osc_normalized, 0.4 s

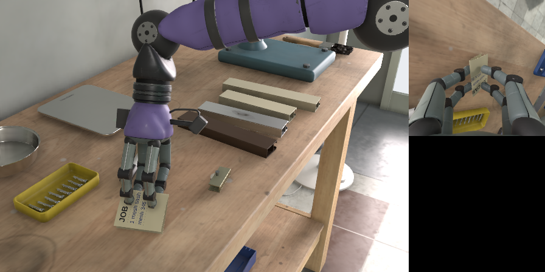R 349 -625 925, 38 14 -91, 86 30 41, 15, tips 18 -16 146, 18 15 146, -18 15 146, -18 -15 146. Camera 814 -235 1390, -74 -44 -51, -52 85 1

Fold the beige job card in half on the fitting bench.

[-0.053, -0.017, -0.013, 0.000, 0.000, 0.000, 0.50, 0.000, -0.033, 0.001, 0.000, 0.036, 0.001, 0.000, 0.036, 0.001, 0.000, -0.036, 0.001]
